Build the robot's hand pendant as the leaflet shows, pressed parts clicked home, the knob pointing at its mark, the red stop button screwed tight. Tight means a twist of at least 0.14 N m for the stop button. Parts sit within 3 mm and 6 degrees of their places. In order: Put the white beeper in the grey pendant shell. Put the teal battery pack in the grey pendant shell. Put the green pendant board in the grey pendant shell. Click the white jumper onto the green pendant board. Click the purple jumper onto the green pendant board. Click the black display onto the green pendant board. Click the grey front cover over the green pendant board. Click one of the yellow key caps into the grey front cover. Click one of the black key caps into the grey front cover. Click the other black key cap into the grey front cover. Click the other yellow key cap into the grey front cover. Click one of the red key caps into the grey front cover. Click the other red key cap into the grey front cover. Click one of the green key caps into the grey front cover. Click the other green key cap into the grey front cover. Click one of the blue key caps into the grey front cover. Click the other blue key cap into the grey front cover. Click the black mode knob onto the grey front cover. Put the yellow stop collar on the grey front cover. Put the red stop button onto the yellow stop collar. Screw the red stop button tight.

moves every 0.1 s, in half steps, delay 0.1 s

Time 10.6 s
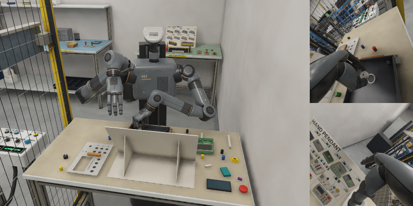C527 R456632502500600500508500400096t517487622i529606624m506607625r482607621e400646564 L474702560499600501591501542008t517470623i525438625m506455564r486457557e579689585

L501514503
L499516502
L499520502
L499522502
L499520502
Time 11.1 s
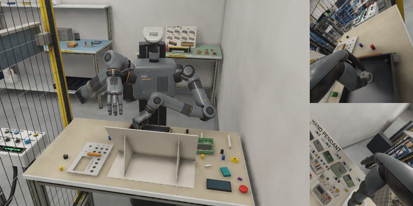C527 R456632502500600500508500400096t517487622i529606624m506607625r482607621e400646564 L474706561499600501591501542008t517470623i525438625m506455564r486457557e579690587

L499518502
L501514503
hold
L500502500
hold
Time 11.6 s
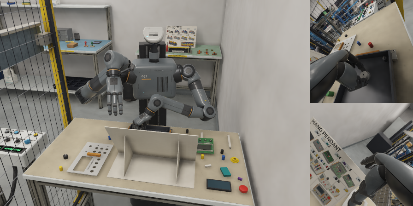C527 R456632502500600500508500400096t517487622i529606624m506607625r482607621e400646564 L474710561499600501591501542008t517470623i525438625m506455564r486457557e580691589

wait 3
L501500498
L501502498
L500504500
L499506502
L499506502t503484495
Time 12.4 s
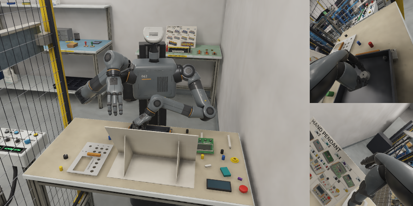C527 R456632502500600500508500400096t517487622i529606624m506607625r482607621e400646564 L474710561499600501591501542007t517470623i525438625m506455564r486457557e580691589

L500506500
L500508500
hold
hold
L503504499
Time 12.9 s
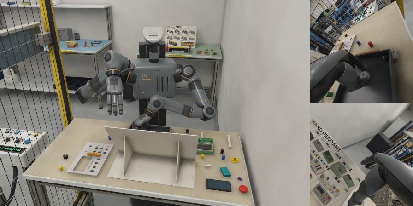C527 R456632502500600500508500400096t517487622i529606624m506607625r482607621e400646564 L474711561498600500591501542008t515471623i525438625m506455564r486457557e580691589

L503502499t504488497i499512496
Lt501496499i499504499
Lt500501500i500499500
Lt500501500i500499500
Lt500501500i500498500
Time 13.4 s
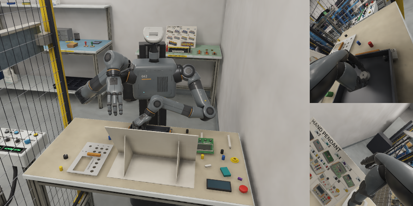C527 R456632502500600500508500400096t517487622i529606624m506607625r482607621e400646564 L474711561498600501591501542009t515472623i525437625m506455564r486457557e580691589

L500502500t500502500i500498500
Lt501505500i501494500m500500502r500501501
Lt501505500i501492500m500501505r500501505
Li501492500m500502507r500503507
Lt501501500i500497500m500501507r500502507
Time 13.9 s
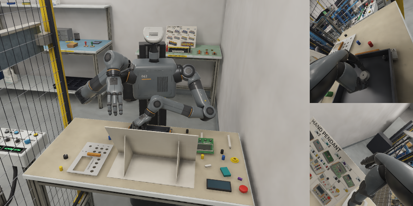C527 R456632502500600500508500400096t517487622i529606624m506607625r482607621e400646564 L474711561499600501591501542017t516477624i526431625m506455566r487458558e580691589

L500498500i500501500m500500505r500501505
L500492500m500499503
L499484502t500498500m500500502
L499480502t500497500i500501500
L498480499t501493499i500505499m500500499r500500499
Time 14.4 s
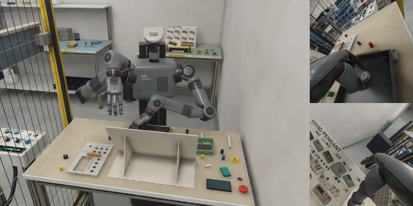C527 R456632502500600500508500400096t517487622i529606624m506607625r482607621e400646564 L474710561499600501591501542018t517478624i526429625m506456574r487460566e580691589

L498488499t500496500i500504500m500500501r500500501
Lt500497500m500500501r500500501
L500498500t500498501i500502501
Lt500497500i500503500
Lt500496500i500504500
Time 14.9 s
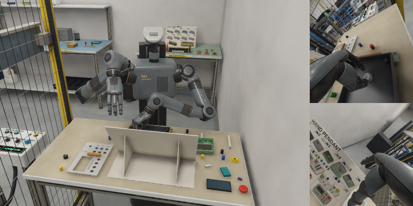C527 R456632502500600500508500400096t517487622i529606624m506607625r482607621e400646564 L473707561499600501591501542010t517472624i525434625m506456575r487460567e579690587

Lt500495500i500505500
Li500504500
Lt500496500i500505500
Lt500495500i500505500
Li500505500
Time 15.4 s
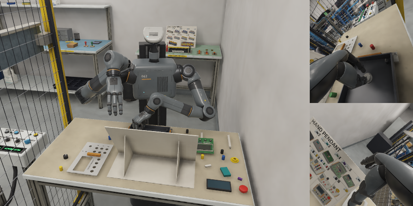C527 R456632502500600500508500400096t517487622i529606624m506607625r482607621e400646564 L473707561499600501591501542001t517466624i525440625m506456575r487460567e579690587

Lt500495500i500505500
Lt500495500i500505500
L500502500t500498499i500504499
L500504500t501487495i499514494m500500498r500500498
L501504498t503474488i498525486m500500497r500500497
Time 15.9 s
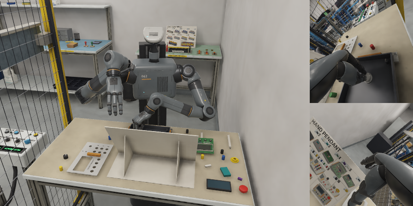C527 R456632502500600500508500400096t517487622i529606624m506607625r482607621e400646564 L473707561499600501591501542000t517460624i524447625m506456575r487460567e579690587

L501506498t505466482i497532479m500500497r500500497
L500508500m500500497r500500497
L499510502t508472484i498528481m500500497r500500497
L501510503t508479488i499516489m500500497r500500497
L502508501m500500497r500500497
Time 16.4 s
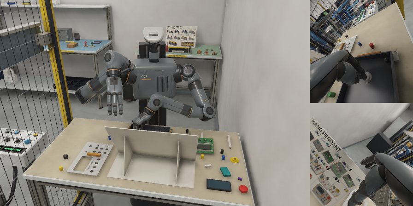C527 R456632502500600500508500400096t517487622i529606624m506607625r482607621e400646564 L473709561499600501591501542000t513447618i523463617m506455571r487460562e579691588

L500508500m500500497r500500497
L500512500m500500497
L500512500501500498500i499516488m500500497r500499498
L500512500m500500497
Lt509482490i499515489m500500497r500499499
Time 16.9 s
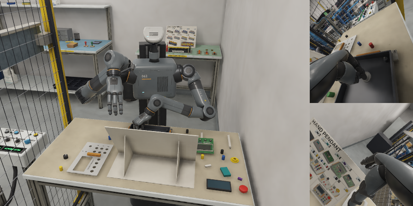C527 R457632502500600500508500400096t517487622i529606624m506607625r482607621e400646564 L473710561499600500591501542000t512445617i523463618m506453569r487459558e580691588

Lr500499499
Lt508483491r500499499
L500512500r500499499
L500512500
L501510503t508485492i499513491
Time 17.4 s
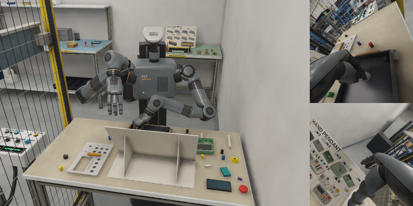C527 R456632502500600500508500400096t517487622i529606624m506607625r482607621e400646564 L473710561499600500591501542000t513443616i523465616m506452568r486458557e580691589

L503512503
hold
hold
R500500500 L504500502t507487493i499510493m500501499
L504486502t504497499i500499500m500502500r500501503
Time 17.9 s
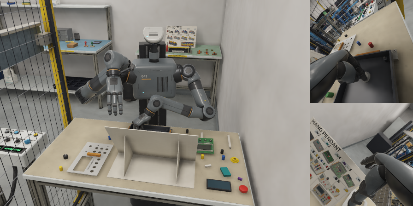C527 R456632502500600500508500400096t517487622i529606624m506607625r482607621e400646564 L473711561499600500591501542000t513442616i522466616m506452568r486457556e580691589

L504460502t504516506i501484506m500503504r500503507
L504436502t502520507i502479508m500504506r500501506
L503430499t501523506i502475507r500501506
L504432495500498500500t502517505i501481506m500501503r500500505
L520448489500494500500t505519504i502482504
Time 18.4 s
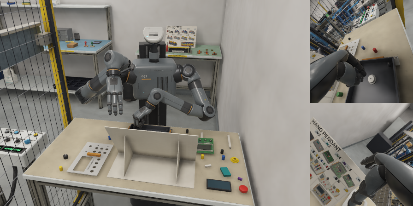C527 R456632502500600500508500400096t517487622i529606624m506607625r482607621e400646564 L474697561499600501591501542000t513459622i524446623m506456574r487460564e578688584

L538464482500490500500t503507501i500496501
L557480475500488500500t502509500i501493500
L567490471500486500500t501502500i500499500
L573498469501484498500t500506500i500494500
L575498468501484498500t500502500i500498500
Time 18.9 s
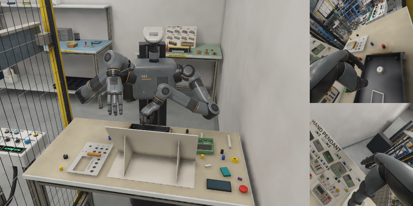C527 R456632502500600500508500400096t517487622i529606624m506607625r482607621e400646564 L488690555499600500586501552011t517473623i525435625m506456575r487460567e585685585

L574498467500484500500t500507500i501493500e544500539
L574496467500484500500t500502500i500499500e532510542
L573496469501484498500t500506500i501494500e519516541
L571496468499484497500t500502500i500498500
L568498469498486499500t500507500i501493500
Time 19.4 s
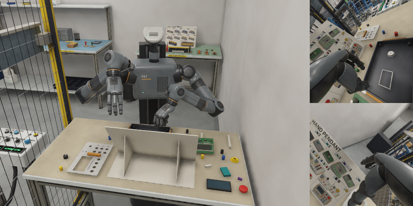C527 R456632502500600500508500400096t517487622i529606624m506607625r482607621e400646564 L508689546499600501577501564021t517479623i526428625m506456575r487460567e595687597

L570500470500486500500t500502500i500499500
L575500469500484500500t500506500i500494500
L577500468501484498500t500502500i500499500e522498534
L575498468501484498500t500507500i501493500
L568496469500484500500t500502500i500499500
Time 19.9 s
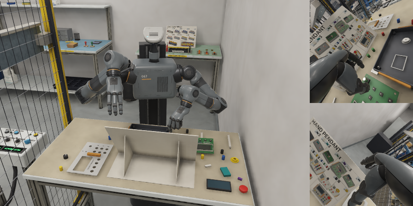C527 R456632502500600500508500400096t517487622i529606624m506607625r482607621e400646564 L528689538499600501567500574030t517485624i526422625m506456575r487460567e602686607

L570498470498484499500t500506500i500494500
L572498470499484497500t500502500i500498500
L573500469501484498500t500507500i500493500
L569500467500484500500t500502500i500498500
L565500461500482500500t500507500i500494500
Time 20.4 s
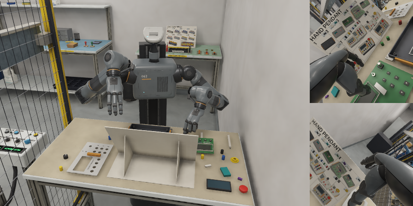C527 R456632502500600500508500400096t517487622i529606624m506607625r482607621e400646564 L548689529499600500555500584041t516492624i527415625m506456575r487460567e607684613

L562498453500480500500t500503500i500497500
L553500444499476497500t501508500i501493500
L545502437499474497500t500503500i500497500
L540502434500474500500t500506500i500494500
L539502432500472500500
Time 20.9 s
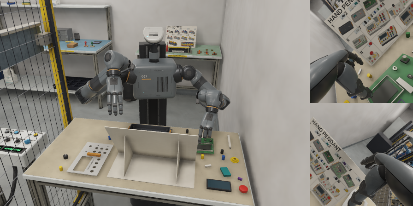C527 R456632502500600500508500400096t517487622i529606624m506607625r482607621e400646564 L563689515499600500536500593051t517500624i528408625m506456575r487460567e608682610

L538504434498472499500t500506500i500494500
L537506435498472499500
L537506435498472499500t500504500i500496500
L538504434498474499500t500503500i500497500
L538504434498474499500t500504499i500496499
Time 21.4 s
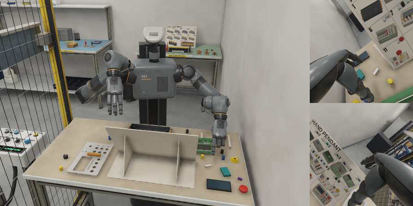C527 R456632502500600500508500400096t517487622i529606624m506607625r482607621e400646564 L574690497499600500511500599063t516507623i528399625m506456575r487460567e604679600

L536506433498472499500i500498499
L533514440498472499500t501504499i501496499
L530522447498476499500
L521532463498486499500
L511536479498494499500
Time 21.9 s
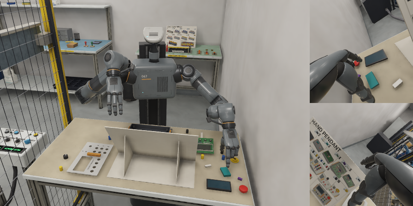C527 R456632502500600500508500400096t517487622i529606624m506607625r482607621e400646564 L584694481499600500488500599070t517513622i529395624m506456575r487460567e599676589

L503530493
L500520500
L499510502
hold
hold
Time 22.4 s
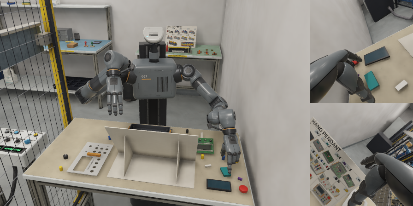C527 R456632502500600500508500400096t517487622i529606624m506607625r482607621e400646564 L585699479499600499487500599071t517513622i529395624m506456575r487460567e598677589

hold
Lm500500501
Lm500499513
Li500499500m500488534
Lm500458545
Lm500445533
Lm500452514
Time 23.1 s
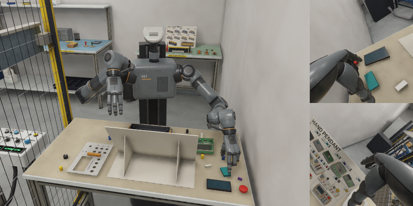C527 R456632502500600500508500400096t517487622i529606624m506607625r482607621e400646564 L585699479499600499487501599084t517513622i529395624m506431619r487460567e598677589

Lm500474501
hold
Lt500499500i500501500m500499499
L500502500t500498500m500501500
L501508498t500493502i500503501m500504501r500500498
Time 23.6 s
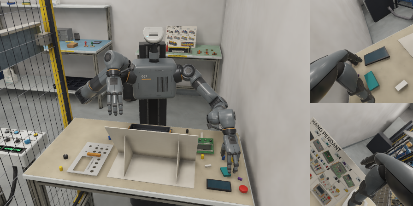C527 R456632502500600500508500400096t517487622i529606624m506607625r482607621e400646564 L585699479499600499487501599096t517512622i529398625m506395624r487460567e598677589

L501518498t499493502i500502500m500506501r500500499
L500528500t499494501i500503499m500505500r500501500
L500534500t500494500i499506499m500509499r500500501
L500536500500502500500i500506499m500504500
L498532499t500496500i500502499m500505500
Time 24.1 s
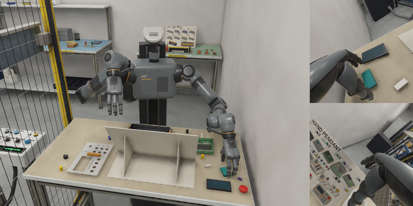C527 R456632502500600500508500400096t517487622i529606624m506607625r482607621e400646564 L585706479499600499487501599081t517502624i528406625m506404624r487460567e597679590

L498530499t500494501i500501500m500503500
L500522500t500485501i500505501m500508500r500500497
L501516498t500497500i500502500m500501500r500500499
Lt500493500i500505500m500504500r500500499
L500502500t500507499i500497499m500498500r500500502
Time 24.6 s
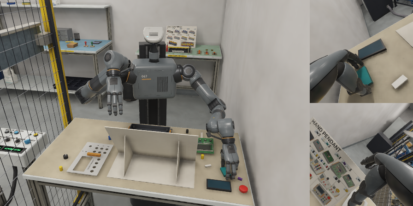C527 R456632502500600500508500400096t517487622i529606624m506607625r482607621e400646564 L585712478499600499487500599066t517493624i527411625m506410625r487460565e596681591

Lm500498500
hold
Lt500501500i500501500m500501500
Lt500495500i499506500m500505500
hold
Lt500495500i499505500m500505500
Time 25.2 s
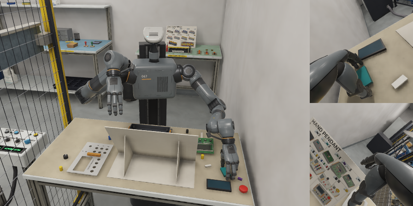C527 R456632502500600500508500400096t517487622i529606624m506607625r482607621e400646564 L585712478499600499487501599069t517496624i527411625m506410625r487460567e596681591

Lt500496500i499506500m500505500
Lt500496500m500505500
Lt500496500i500505500m500505500
Lt500496500i500505500m500505500
Lt500496500i500505500m500505500
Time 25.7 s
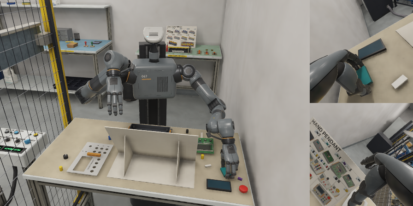C527 R456632502500600500508500400096t517487622i529606624m506607625r482607621e400646564 L585712478499600499487501599054t517490624i527419625m506418625r487460567e596681591

Lt500501500i500499500m500502500
Lt500493500i500502500m500502499r500500499
Lt501485499i500506500m500505499r500500497
Lt501480498i499509499m500508498
Li499509499r500500497
L500492500t501481497i499511498m500511498r500500497
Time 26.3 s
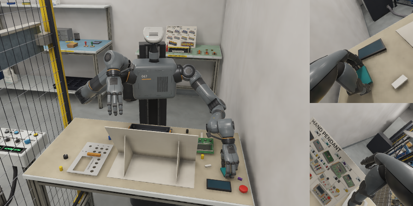C527 R456632502500600500508500400096t517487622i529606624m506607625r482607621e400646564 L585712478499600499487501599050t517487624i526421625m506421625r487460564e596681591

L500482500r500500497
L500464500m500510498r500500497
L500448500
L498438505500502500500t502480497r500499497
L493440516500506500500
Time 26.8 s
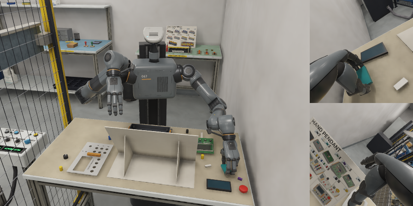C527 R456632502500600500508500400096t517487622i529606624m506607625r482607621e400646564 L585705478499600499487501599050t516488624i526422624m506422625r487460560e597679590

L486456531500514500500
L480472541500522500500r500499498
L475482548502528501500
L473486552502530501500
L470488553500532500500
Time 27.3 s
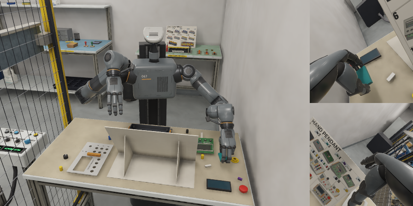C527 R456632502500600500508500400096t517487622i529606624m506607625r482607621e400646564 L581695487499600499503501600050t516488623i526422624m506422625r487458557e601678594

L470488554500532500500
L469490556502530501500
L469494556502530501500
L469494556502532501500
L467494555502532501500
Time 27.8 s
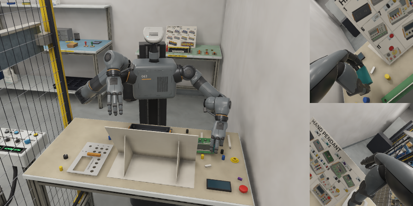C527 R456632502500600500508500400096t517487622i529606624m506607625r482607621e400646564 L572692502499600499531501595050t516488623i526422624m506422625r486458556e606680603

L468492554502530501500
L470490554502530501500
L470492554500530500500
L466496553500530500500
L461498549502530501500
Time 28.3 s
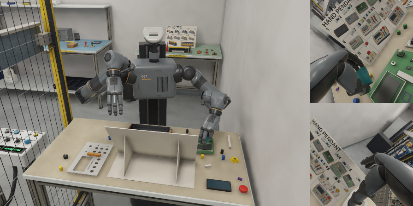C527 R456632502500600500508500400096t517487622i529606624m506607625r482607621e400646564 L563690516500600499557501582049t516488623i526422624m506422625r486458556e609680610

L455498543502532501500
L448500538502532501500
L443502536502530501500
L441502535502530501500
L438504536500530500500
